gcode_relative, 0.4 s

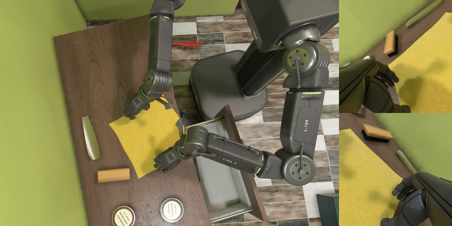R 573 173 839, -1 0 -100, 96 27 -1, 45, tips 13 11 104, 18 68 105, 3 68 105, -10 69 102, -23 70 92. L 521 358 840, 0 0 -100, -96 -27 0, 45, tips 13 -11 104, 18 -68 105, 3 -68 105, -10 -69 102, -23 -70 92. Camera 528 391 1719, -7 -21 -98, -96 27 1

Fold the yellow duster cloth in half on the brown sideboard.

T1 G91 G1 X-0.4 Y-0.3 Z-12.7 A0.0 B0.0 C0.0 S44.8
T2 G91 G1 X-0.4 Y0.4 Z-12.7 A0.0 B0.0 C0.0 S45.0
